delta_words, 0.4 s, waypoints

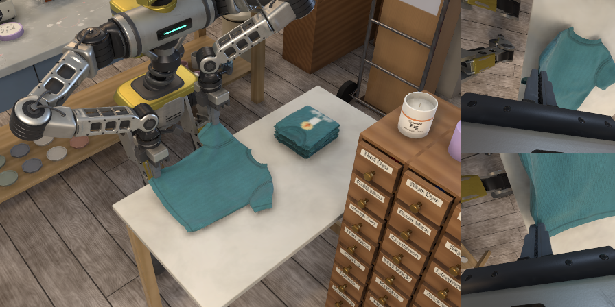R -246 1077 1038, 2 100 -2, 63 -3 -77, 2. L -75 1003 1186, 4 100 -5, 64 -6 -77, 3. Base. Camera 1139, -2 70 72, 100 2 0

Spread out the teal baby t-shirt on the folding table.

R left 3 down 12 away 5 cw 1 close 2 L left 3 down 15 away 6 tipaway 0 close 3 B500500500
